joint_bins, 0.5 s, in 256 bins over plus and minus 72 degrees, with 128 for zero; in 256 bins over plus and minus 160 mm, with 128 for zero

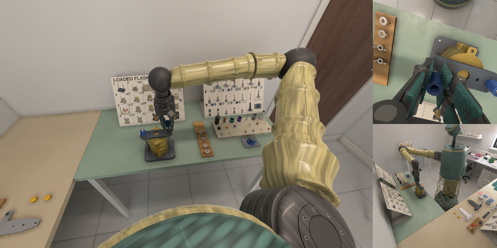R joints 110 61 74 128 98 87 -89, 571 -243 972, 1 -3 -100, 43 90 -3, 17. Torso joints 598. Base. Head -33 44. Camera 119 -46 1450, 60 -40 -70, -55 -83 0

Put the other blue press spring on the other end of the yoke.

124 128 127 128 124 126 129 0 127 128 128 128 128 128
